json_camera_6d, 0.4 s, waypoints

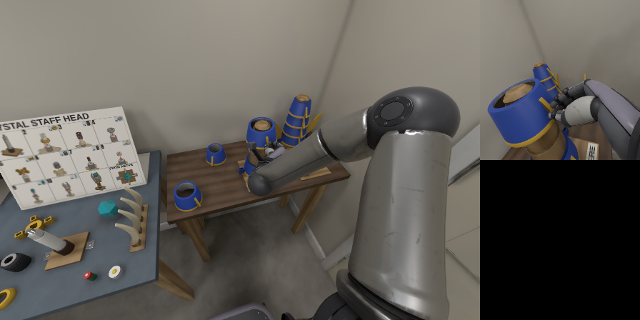R 100 -49 619, -25 -41 88, 95 -25 15, 1, tips 12 32 105, 20 45 105, 5 46 105, -9 36 47. Base. Head -15 46. Camera 628, 0 -69 -72
{"arm": {"position": [0.100, -0.049, 0.619], "rotation": [-0.161, -0.878, -0.450, 0.955, -0.255, 0.155], "gripper": 0.001, "thumb": [0.012, 0.032, 0.105], "index": [0.020, 0.045, 0.105], "middle": [0.005, 0.046, 0.105], "ring": [-0.009, 0.036, 0.047]}, "base": [0.000, 0.000, 0.000], "head": [-0.262, 0.802]}

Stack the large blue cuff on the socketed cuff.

{"arm": {"position": [0.100, -0.010, 0.660], "rotation": [-0.163, -0.869, -0.466, 0.952, -0.263, 0.157], "gripper": 0.000, "thumb": [0.017, 0.072, 0.079], "index": [0.015, 0.026, 0.094], "middle": [0.003, 0.023, 0.089], "ring": [-0.009, 0.036, 0.048]}, "base": [0.000, 0.000, 0.000], "head": [-0.262, 0.803]}
